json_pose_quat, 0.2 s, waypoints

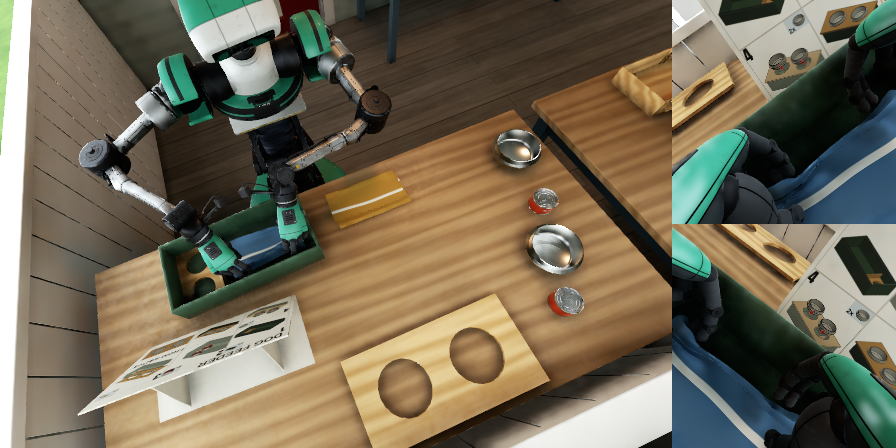R 590 -227 844, -4 16 -99, 97 23 0, 31, tips 15 24 124, 24 70 125, 6 70 125, -10 40 66, -22 40 59. L 580 -79 841, -2 -15 -99, -99 11 0, 29, tips 15 -25 124, 24 -69 126, 6 -69 125, -10 -41 66, -22 -39 59. Base. Camera 1011 2 1733, -43 7 -90, 35 93 -10
{"right": {"position": [0.590, -0.227, 0.844], "rotation": [0.065, -0.617, -0.783, -0.052], "gripper": 0.031, "thumb": [0.015, 0.024, 0.124], "index": [0.024, 0.070, 0.125], "middle": [0.006, 0.070, 0.125], "ring": [-0.010, 0.040, 0.066], "little": [-0.022, 0.040, 0.059]}, "left": {"position": [0.580, -0.079, 0.841], "rotation": [0.058, 0.666, -0.742, 0.050], "gripper": 0.029, "thumb": [0.015, -0.025, 0.124], "index": [0.024, -0.069, 0.126], "middle": [0.006, -0.069, 0.125], "ring": [-0.010, -0.041, 0.066], "little": [-0.022, -0.039, 0.059]}, "base": [0.000, 0.000, 0.000]}

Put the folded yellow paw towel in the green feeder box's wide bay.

{"right": {"position": [0.589, -0.227, 0.868], "rotation": [0.064, -0.616, -0.783, -0.053], "gripper": 0.034, "thumb": [0.015, 0.023, 0.124], "index": [0.024, 0.071, 0.125], "middle": [0.006, 0.072, 0.125], "little": [-0.021, 0.040, 0.059]}, "left": {"position": [0.578, -0.080, 0.866], "rotation": [0.058, 0.666, -0.742, 0.051], "gripper": 0.034, "thumb": [0.015, -0.023, 0.124], "index": [0.024, -0.071, 0.126], "middle": [0.006, -0.071, 0.125], "little": [-0.021, -0.039, 0.059]}}
